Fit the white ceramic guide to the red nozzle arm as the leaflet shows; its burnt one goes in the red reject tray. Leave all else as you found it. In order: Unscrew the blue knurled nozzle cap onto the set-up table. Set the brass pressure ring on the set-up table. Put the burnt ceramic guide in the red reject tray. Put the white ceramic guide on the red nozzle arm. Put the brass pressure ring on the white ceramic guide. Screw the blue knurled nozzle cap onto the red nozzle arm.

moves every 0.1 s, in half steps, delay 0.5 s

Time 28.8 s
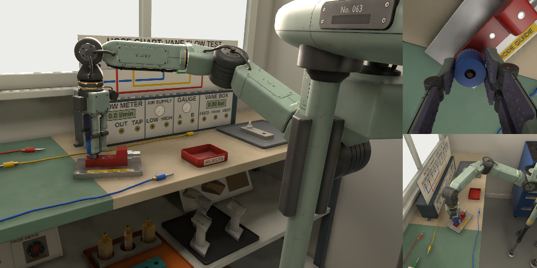C517 R432579465500600500591500458034e520525481

R500500500500384500500
R500500500500386500500
R500500500500386500500
R500500500500384500500
R500500500500386500500
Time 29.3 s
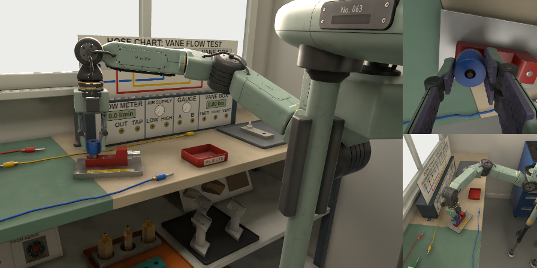C517 R432579465500600500582500557034e520530482

R500500500500386500500
R500500500500386500500
R500500500500386500500
R500500500500384500500
R500500500500386500500
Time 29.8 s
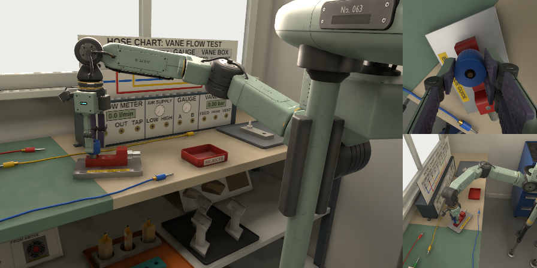C517 R432579465500600500492500600034e519533483

R500500500500386500500
R500500500500384500500
R500500500500382500500
R500500500500384500500
R500500500500388500500
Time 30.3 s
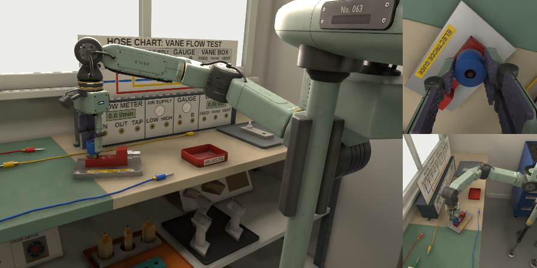C517 R432579465500600500410500545034e518536483

R500500500500386500500e500498500
R500500500500386500500e502490499
R500500500500386500500
R500500500500392500500
R500500500499432498500
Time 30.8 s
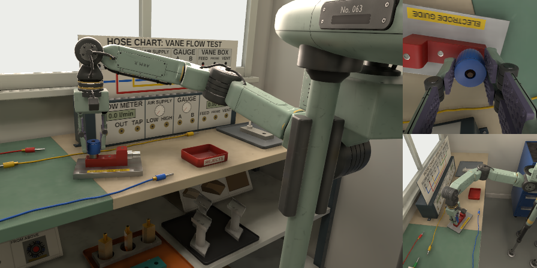C517 R432579465500600500417500444034e518538484

hold
R499500498500496500500
hold
R500500500500506500510
R500500500500542500509
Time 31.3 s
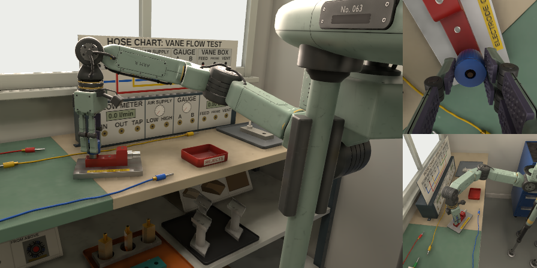C517 R432579465500600500500500400034e518538483

R500500500500582500500
R500500500500606500500
R500500500500608500500
R500500500500606500500
R500500500500610500500
